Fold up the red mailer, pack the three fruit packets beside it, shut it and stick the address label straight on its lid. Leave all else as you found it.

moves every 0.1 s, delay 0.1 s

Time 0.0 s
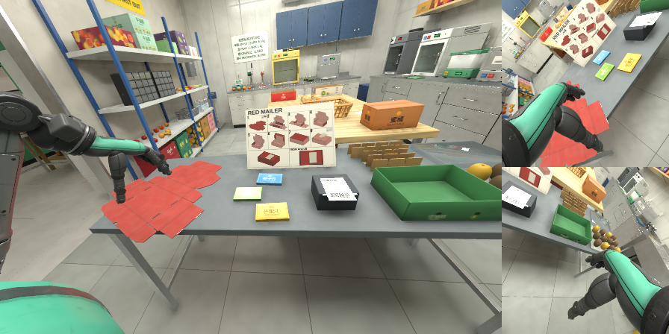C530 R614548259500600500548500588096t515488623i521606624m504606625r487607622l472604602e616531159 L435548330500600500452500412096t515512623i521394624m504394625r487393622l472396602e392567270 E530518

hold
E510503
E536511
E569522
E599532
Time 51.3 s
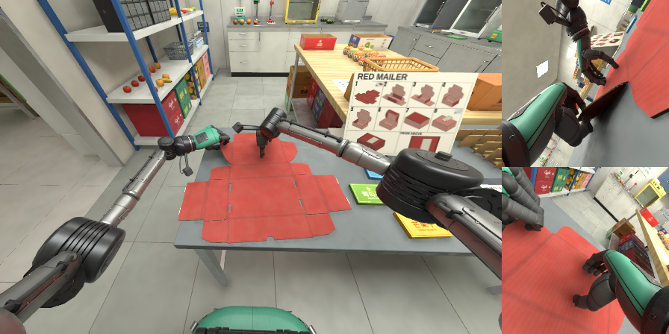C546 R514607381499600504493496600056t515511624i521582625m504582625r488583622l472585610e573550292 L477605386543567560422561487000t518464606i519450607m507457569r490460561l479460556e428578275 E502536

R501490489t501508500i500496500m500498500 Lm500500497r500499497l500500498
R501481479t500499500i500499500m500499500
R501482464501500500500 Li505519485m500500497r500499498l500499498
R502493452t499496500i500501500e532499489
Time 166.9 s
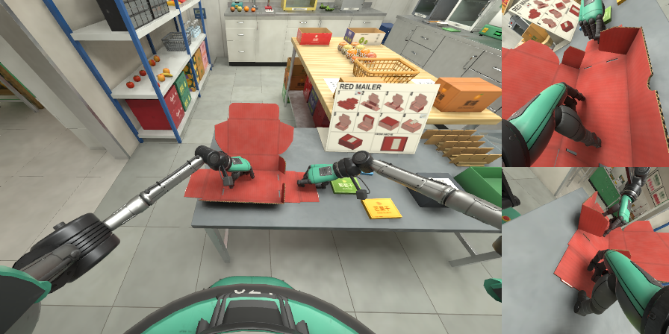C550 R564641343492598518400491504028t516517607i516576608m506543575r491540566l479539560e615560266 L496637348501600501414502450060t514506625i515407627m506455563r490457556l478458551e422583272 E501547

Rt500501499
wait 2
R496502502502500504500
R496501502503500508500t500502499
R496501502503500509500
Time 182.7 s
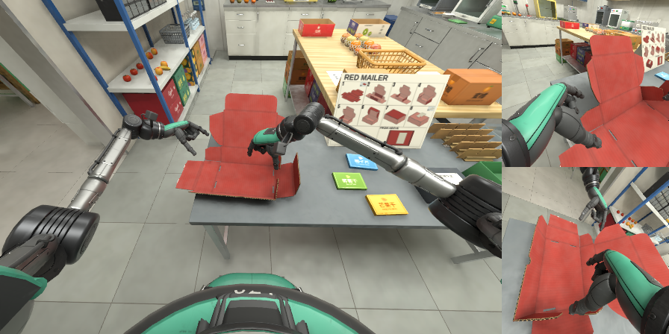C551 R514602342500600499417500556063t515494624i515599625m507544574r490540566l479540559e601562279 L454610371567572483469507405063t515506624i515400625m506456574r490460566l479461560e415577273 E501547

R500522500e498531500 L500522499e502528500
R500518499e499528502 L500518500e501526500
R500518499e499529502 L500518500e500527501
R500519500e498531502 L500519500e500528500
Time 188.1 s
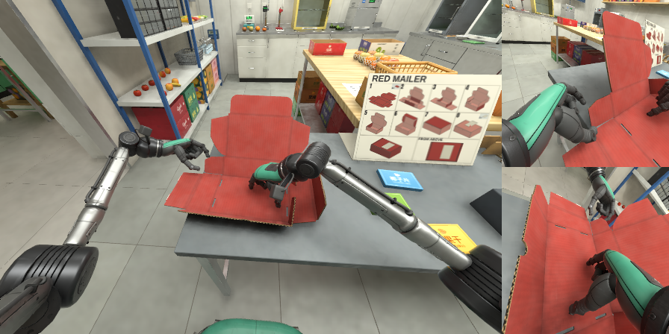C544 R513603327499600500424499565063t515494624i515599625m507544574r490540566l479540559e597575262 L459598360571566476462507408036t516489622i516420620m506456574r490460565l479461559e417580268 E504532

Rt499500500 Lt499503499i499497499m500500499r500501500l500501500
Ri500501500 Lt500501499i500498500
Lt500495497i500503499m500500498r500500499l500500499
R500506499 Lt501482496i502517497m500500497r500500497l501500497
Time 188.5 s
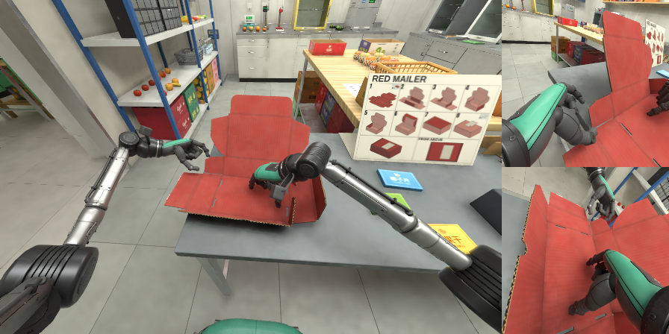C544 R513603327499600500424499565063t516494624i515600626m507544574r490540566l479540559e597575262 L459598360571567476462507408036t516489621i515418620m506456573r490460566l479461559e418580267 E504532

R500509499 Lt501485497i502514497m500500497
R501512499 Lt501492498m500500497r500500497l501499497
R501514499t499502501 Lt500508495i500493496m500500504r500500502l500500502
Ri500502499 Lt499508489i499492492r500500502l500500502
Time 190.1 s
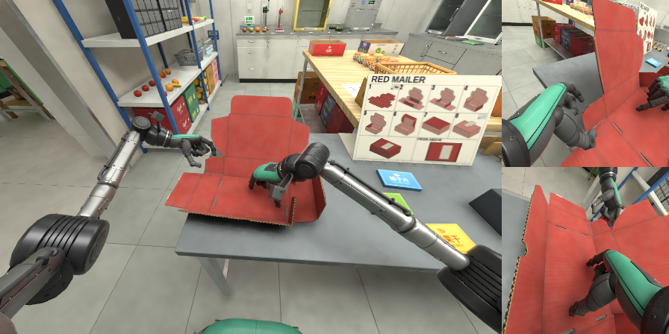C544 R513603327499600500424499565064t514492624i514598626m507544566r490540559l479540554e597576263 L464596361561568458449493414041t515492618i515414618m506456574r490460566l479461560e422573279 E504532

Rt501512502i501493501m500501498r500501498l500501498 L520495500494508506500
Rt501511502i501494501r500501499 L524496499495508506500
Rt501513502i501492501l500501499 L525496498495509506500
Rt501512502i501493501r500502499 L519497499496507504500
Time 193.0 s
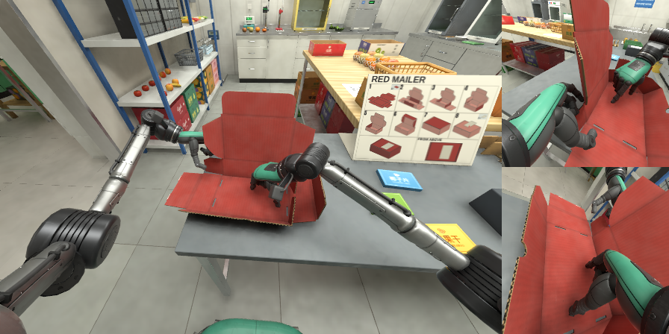C544 R512603328498600501424498565061t515492624i515592627m507544566r490542558l479541553e597576263 L473590351548573451421511439041t515492618i515414618m506456574r490460566l479461560e426573280 E504532

L498504499508502492500i500502500
Ri501486501m500501499l500500499 L499504499509504493500
L500503500510507495500
Rt501524503m500501499r500501499 L501503501511510497500
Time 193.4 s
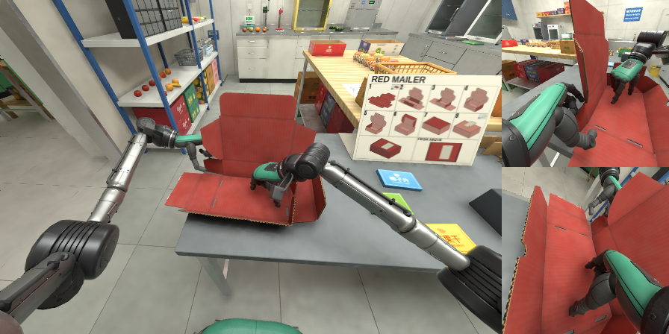C544 R512603328498600501424498565061t515492624i514591627m507544564r490543557l478541551e597576263 L472591350554573459421528445041t515492618i515415618m506456574r490460566l479461560e425576277 E504532

Ri501487501 L501503502511512498500
L501503503511513499500
L502503504512512499500
L503504504512512498500i500499500
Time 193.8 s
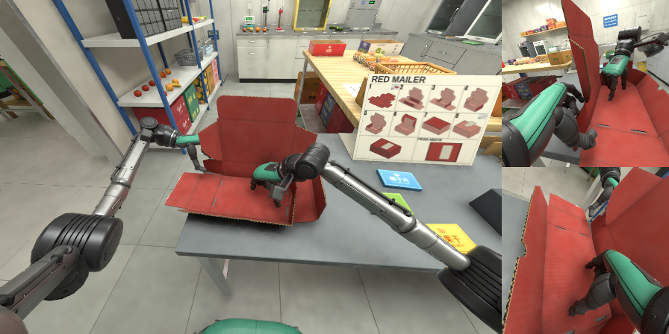C544 R512603328498600501424498565061t515492624i514591627m507545563r490543556l478542551e597576263 L472592350551578463415538464041t515492618i515416618m506456574r490460566l479461560e427573281 E504532

L503504505512512498500
L503504505512512498500
L503504506511512499500
L502504506510511499500
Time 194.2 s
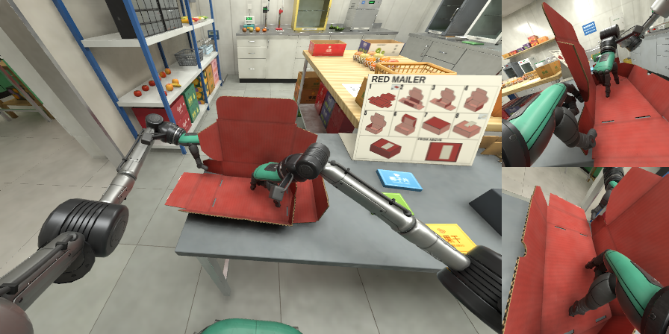C544 R512603328498600501424498565061t515492624i514591627m507545563r490543556l478542551e597576263 L473593352547583470412546487041t515492618i515415618m506456574r490460566l479461560e431569285 E504532

L502504506510510499500i501500500
L502504505509509499500
L501503505507508499500
L501503504506507499500
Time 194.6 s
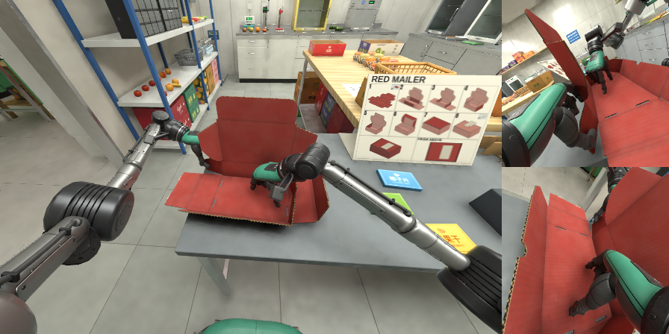C544 R512603328498600501424498565061t515492624i514591627m507545563r490543556l478542551e597576263 L474594354545586475412548505041t515492618i515415618m506456574r490460566l479461560e434562290 E504532

L502503504505505499500
L502503503504504500500
hold
hold
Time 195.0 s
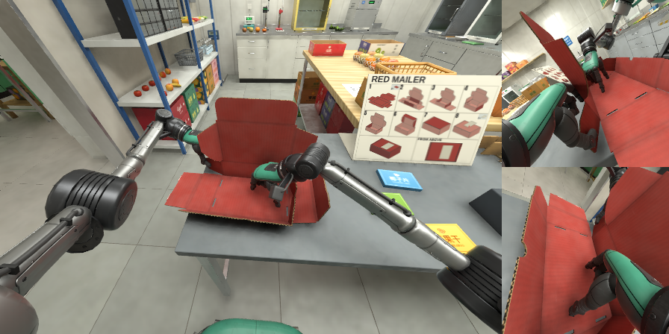C544 R512603328498600501424498565061t515492624i514591627m507545563r490543556l478542551e597576263 L474594355544587478414548517041t515492618i515414618m506456574r490460566l479461560e436558292 E504532

L501503503503503500500i501501501
L501503504507507499500
L501503505507507499500
L501502504505505499500t499500499
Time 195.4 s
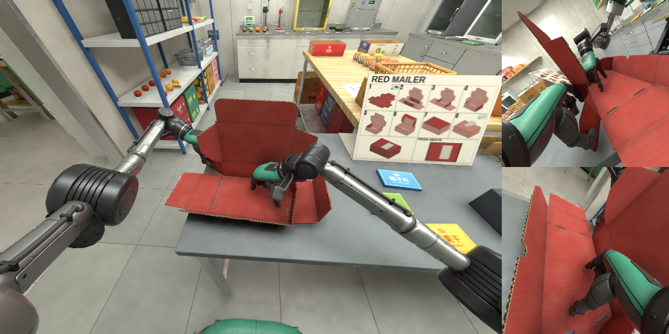C544 R512603328498600501424498565061t515492624i514591627m507545563r490543556l478542551e597576263 L474595355544588481416547525041t515492618i515414618m506456574r490460566l479461560e438555294 E504532

L500502503503503500500
hold
Lt499501500
hold
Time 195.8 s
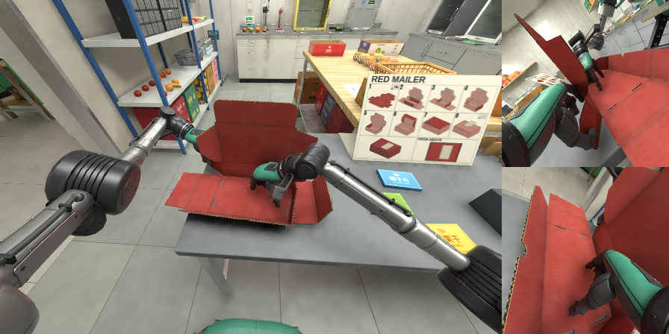C544 R512603328498600501424498565061t515492624i514591627m507545563r490543556l478542551e597576263 L474595356543588483417547531041t516491617i515414619m506456574r490460566l479461560e440550295 E504532

hold
L501502504499499500500
L501502504498498500500i502502499e507485505
L501501504497497501500t498500500e507485505
L501501504496497501500e504491502
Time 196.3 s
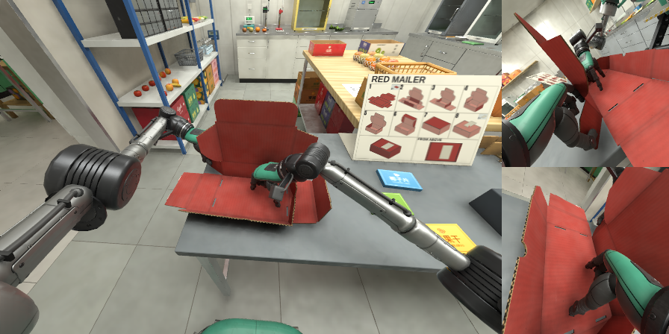C544 R512603328498600501424498565061t515492624i514591627m507545563r490543556l478542551e597576263 L475595356544588482416547529041t516492617i516415619m506456574r490460566l479461560e442547296 E504532

L501501505496496501500i500499500e499501500
L502502506497496501500e495510497
L501501506497495501500t500499501i499498501e495510497
L501502505496495501500e496507497
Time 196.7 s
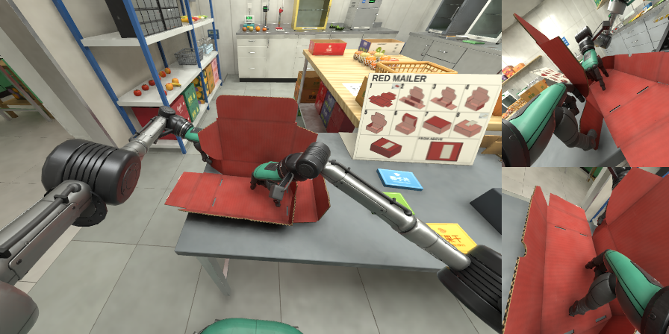C544 R512603327498600501424498565061t515492624i514591627m507545563r490543556l478542551e597575263 L475594357543588480414547521041t514493617i516416618m506456574r490460566l479461560e442546296 E504532

L501502505496495501500i499499500e498502499
L501502505497496501500e500498500
L501502505497496501500
L501503505497496501500e497506498
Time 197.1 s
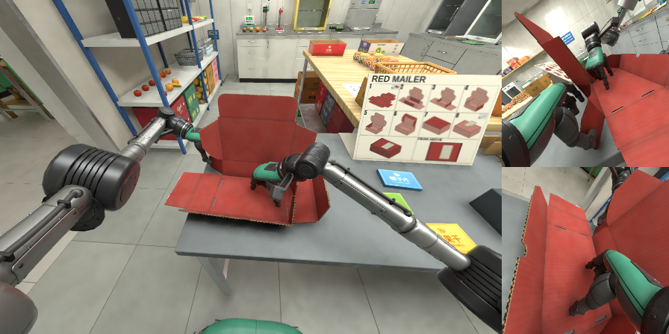C544 R512603328498600501424498565061t515492624i514591627m507545563r490543556l478542551e597576263 L475594358543588479412547513042t515492618i515414618m506456574r490460566l479461560e441548296 E504532

L501502505498496501500t499499499e494514496
L500502504499497500500t498499499e493516495
Le495510496
hold
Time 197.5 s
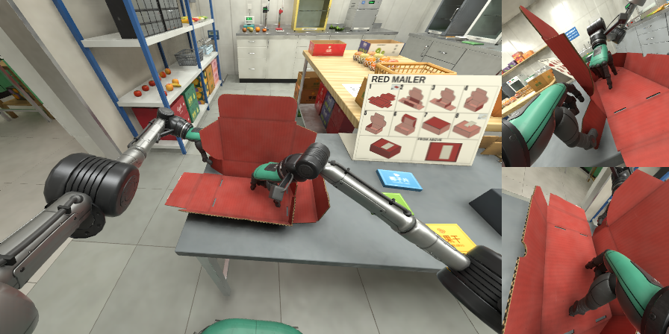C544 R512603328498600501424498565061t515492624i514591627m507545563r490543556l478542551e597576263 L475595359544587479411546507042t516492617i515414618m506456574r490460566l479461560e439552295 E504532

hold
hold
hold
L501501502500499500500t497500500
hold
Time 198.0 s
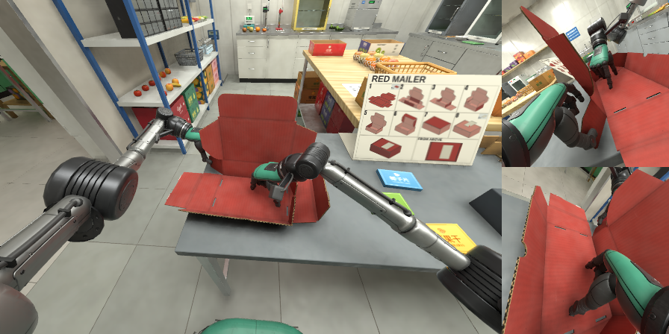C544 R512603328498600501424498565061t514492624i514591627m507545563r490543556l478542551e597576263 L475595359544587479411546506041t516492617i515414618m506456574r490460566l479461560e438553294 E504532

hold
L500501502499499500500
hold
L499501501
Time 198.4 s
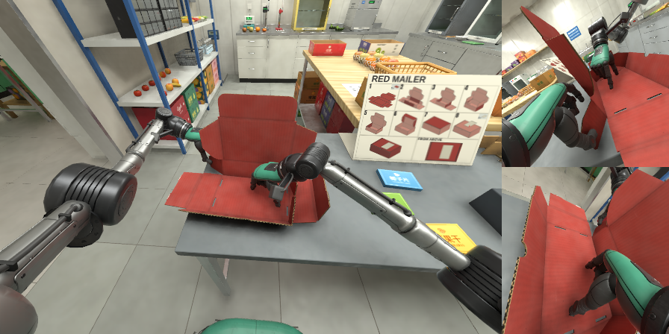C544 R512603328498600501424498565061t515492624i514591627m507545563r490543556l478542551e597576263 L475594359544587480411546505042t515492617i515414618m506456574r490460566l479461560e437556293 E504532

L499500502500500500500t498499500
L499501502
L500501502500499501500
L500501501t500499499
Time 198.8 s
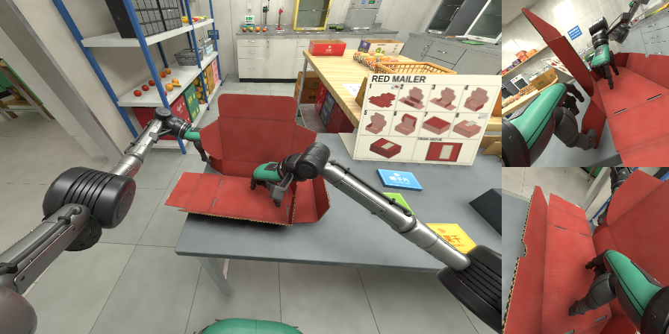C544 R512603328498600501424498565061t515492624i514591627m507545563r490543556l478542551e597576263 L475594359544587480411546504041t514492617i515414618m506456574r490460566l479461560e436557292 E504532

L499501501500499500500
L499500501
L499500501500498500500t501500500
L498500502t501501501
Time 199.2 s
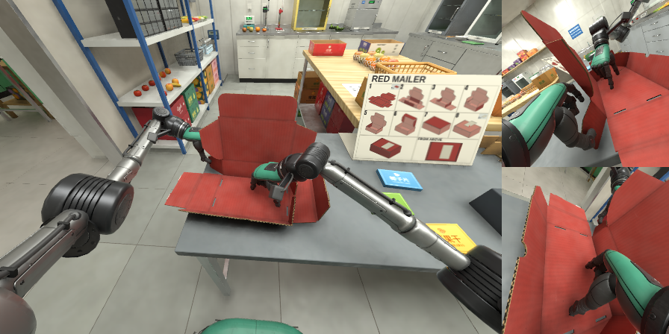C544 R512603328498600501424498565061t515492624i514591627m507545563r490543556l478542551e597576263 L474593359544588481411546503040t514491616i515414618m506456574r490460566l479461560e434560291 E504532

L498500502501498500500
L498499502501498500500
L494495501501497500500
L490490501502495500500
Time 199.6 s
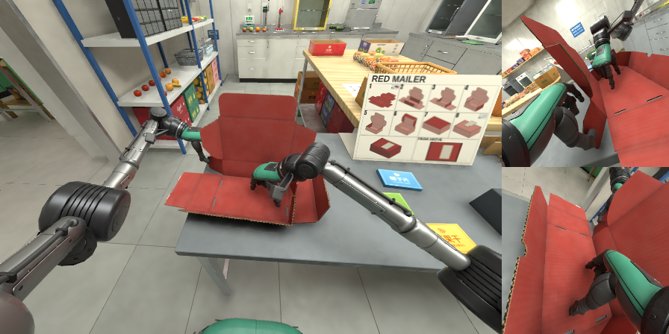C544 R512603328498600501424498565061t515492624i514591627m507545563r490543556l478542551e597576263 L473592359545588484411545501042t515492617i515414618m506456574r490460566l479461560e432563289 E504532

L488488501502494500500
L486486500502494500500
L475480497504490500500
L466476494505487500500
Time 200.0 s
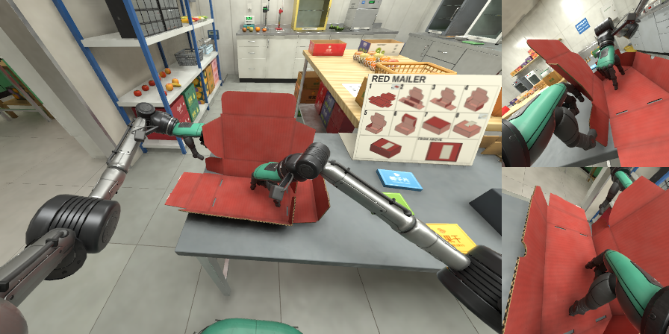C544 R512603328498600501424498565061t515492624i514591627m507545563r490543556l478542551e597576263 L468587358545589490411545495042t515492617i515414618m506456574r490460566l479461560e426567284 E504532

L475484495503491500500
L491495499501497500500
hold
hold
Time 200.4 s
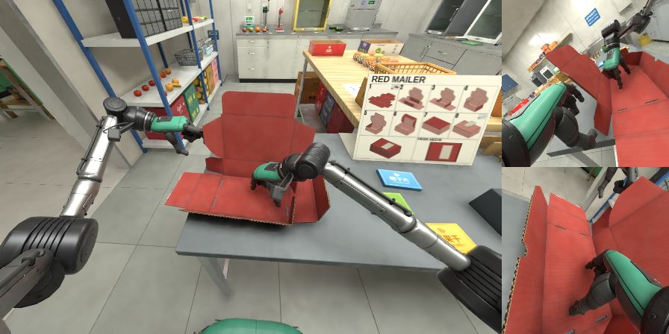C544 R513603328498600501424498565061t514492624i514591627m507545563r490543556l478542551e597576263 L459579356546589501412545486042t515492617i515414618m506456574r490460566l479461560e418571277 E504532

hold
hold
L484501495t500503505i500498507
L469500486499499501500t499510507i500490507
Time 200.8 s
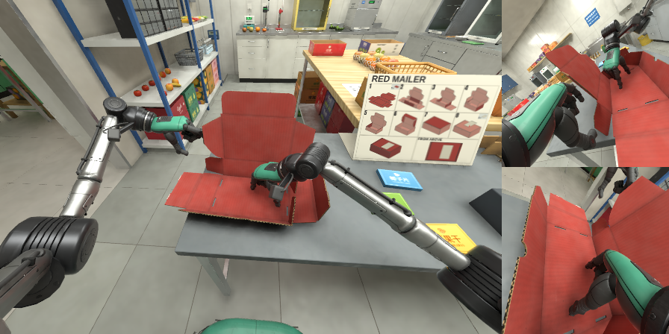C544 R512603328498600501424498565061t515492624i514591627m507545563r490543556l478542551e597576263 L458579356546589501412545487042t515492618i515414618m506456574r490460566l479461560e418571277 E504532

L472499477497493504500t500515506i500485505
L485499471495487507500t499515501i501485500
L493498468494484509500t502509499i500491498
L496497469494484509500t501505499
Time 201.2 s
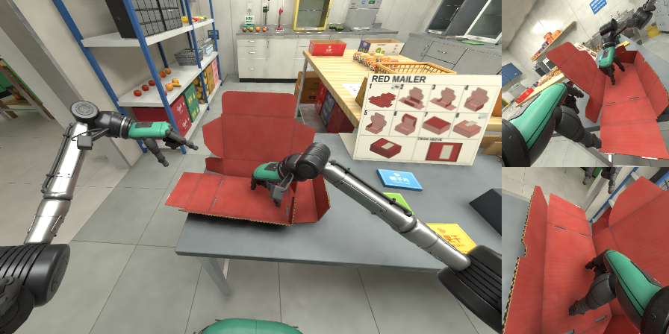C544 R513603328498600501424498565060t515492624i514591627m507545563r490543556l478542551e597576263 L448578344539592503411538473067t514509624i515396624m506456574r490460566l479461560e409575267 E504532

L503498476493484507500
L511500483492484505500
L514501486491484504500i500496499
L514501487491484504500
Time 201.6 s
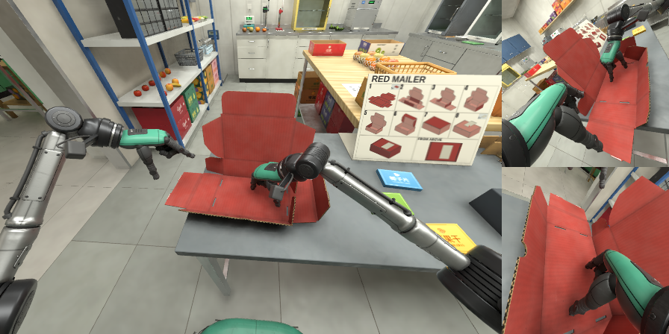C544 R513603328498600501424498565060t514493624i514591627m507545563r490543556l478542551e597576263 L449577335529596502417527452069t515512623i515399625m506456574r490460566l479461560e402579254 E504532

L514501487491483504500
L514501486492483504500
L514501486492484504500
L515501487491484504500
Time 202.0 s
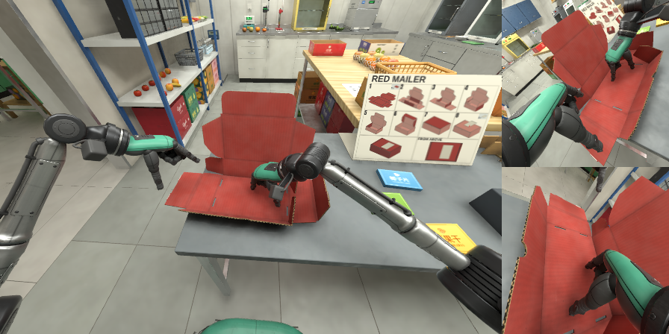C544 R512603328498600501424498565060t515493624i514590627m507545563r490543556l478542551e597576263 L455577327523597497432514428071t515512623i515396624m506456574r490460566l479461560e400579248 E504532

L521504488491483503500
L528507490491483501500
L531510490490483501500
L531510490490483501500
